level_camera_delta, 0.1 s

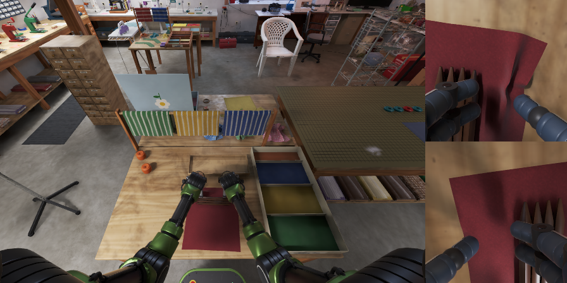R 76 902 431, 0 100 -2, 0 -2 -100, 30, tips 0 -24 147, 12 21 148, -12 24 148. L -73 901 431, 0 100 -2, 0 2 100, 30, tips 0 25 147, 12 -24 148, -12 -21 148. Base. Head 0 48. Camera 940, 0 74 67, 100 0 0

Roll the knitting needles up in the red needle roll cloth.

R498498481502499500538t500480498i500520499m500519498 L503498482501500500539t500520498i500480499m500480498 B500500500 E499500
